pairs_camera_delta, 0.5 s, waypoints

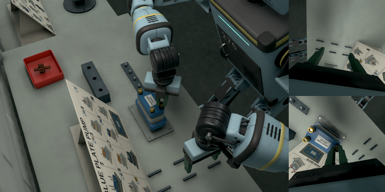R 59 21 1040, 1 61 79, 98 16 -14, 12. L 161 186 857, 1 61 79, -89 36 -26, 78. Base. Camera 992, -1 -61 -79

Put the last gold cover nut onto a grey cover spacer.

R: position x=-1 y=+3 z=+7 rotation rx=+0.1 ry=+9.9 rz=+12.6 grip=-12 | L: position x=+0 y=+0 z=+0
